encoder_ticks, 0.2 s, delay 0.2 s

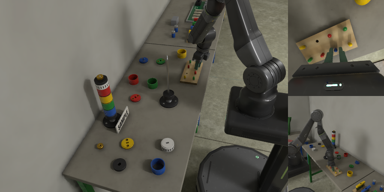R joints 37 45 106 10 20 -29, 370 -298 37, 17 -5 -98, -29 -96 0, 19. Torso joints 520. Base. Camera 200 856 911, 31 -66 -69, -94 -34 -10
2469,2555,3256,2165,2273,1715,19,520,0,0,2048

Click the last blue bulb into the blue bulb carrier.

2469,2559,3255,2166,2271,1714,0,520,0,0,2048
